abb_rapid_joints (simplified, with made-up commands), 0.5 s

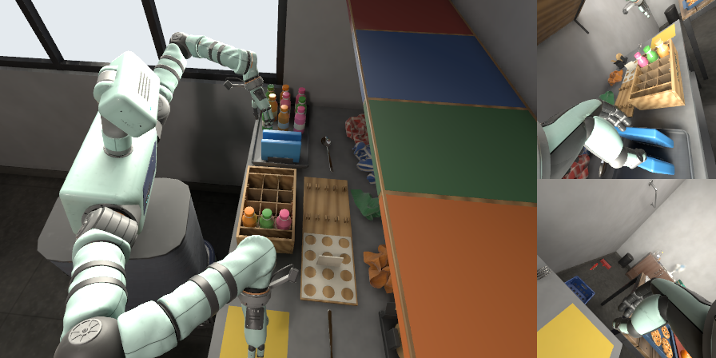R joints 151 94 -137 120 -150 136 -91, 440 -443 942, -2 -13 -99, -14 -98 13, 11, tips 13 27 105, 18 51 105, 3 52 105. L joints 79 101 -48 120 133 -66 5, 483 261 957, 1 -1 -100, -60 80 -1, 42, tips 13 -12 104, 18 -66 105, 3 -66 105. Torso joints 127. Base. Camera 449 -569 1645, 5 63 -77, 100 -6 1
T_ROB_R: MoveAbsJ [151.2,93.5,-136.5,119.9,-150.1,136.3,-91.4], v10, fine, tool0;
T_ROB_R: g_MoveTo 11.3;
T_ROB_R: Set_thumb [12.6,27.2,104.6];
T_ROB_R: Set_index [17.6,50.7,105.2];
T_ROB_R: Set_middle [3.2,51.5,104.7];
T_ROB_L: MoveAbsJ [78.7,101.1,-48.2,119.6,133.0,-65.8,4.7], v10, fine, tool0;
T_ROB_L: g_MoveTo 41.7;
T_ROB_L: Set_thumb [12.6,-11.8,104.4];
T_ROB_L: Set_index [17.8,-66.2,105.2];
T_ROB_L: Set_middle [2.9,-66.1,105.1];
Set_torso [127.0];
Set_base [0.0,0.0,0.0];

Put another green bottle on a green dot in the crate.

T_ROB_R: MoveAbsJ [151.2,93.5,-136.5,119.9,-150.0,136.3,-91.4], v10, fine, tool0;
T_ROB_R: g_MoveTo 10.6;
T_ROB_R: Set_thumb [12.4,27.3,104.6];
T_ROB_R: Set_index [17.3,51.1,104.6];
T_ROB_L: MoveAbsJ [71.3,106.6,-48.8,101.3,150.0,-72.8,-20.7], v300, fine, tool0;
T_ROB_L: Set_thumb [12.7,-11.9,104.4];
T_ROB_L: Set_index [17.7,-66.5,105.1];
